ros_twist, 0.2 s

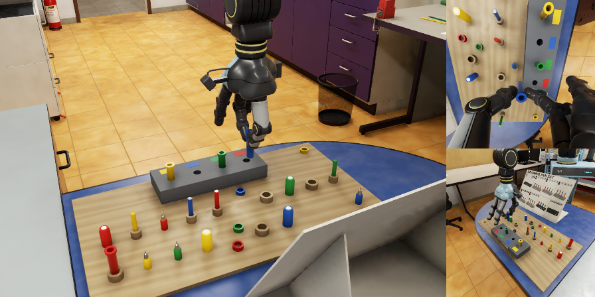R 618 -350 138, 3 -3 -100, 79 -62 4, 10, tips 0 -17 176, 30 97 176, 0 16 177, -30 103 174. Camera 254 378 566, 44 -75 -49, -87 -49 -3

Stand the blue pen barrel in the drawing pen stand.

twist: {linear: {x: 0.182, y: 0.091, z: 0.000}, angular: {x: 0.00, y: 0.00, z: 0.00}}
gripper: {position: 0.000}
thumb: {thumb_x: 0.000, thumb_y: 0.000, thumb_z: 0.000}
index: {index_x: 0.000, index_y: 0.000, index_z: 0.000}
middle: {middle_x: 0.000, middle_y: 0.000, middle_z: 0.000}
ring: {ring_x: 0.000, ring_y: 0.000, ring_z: 0.000}
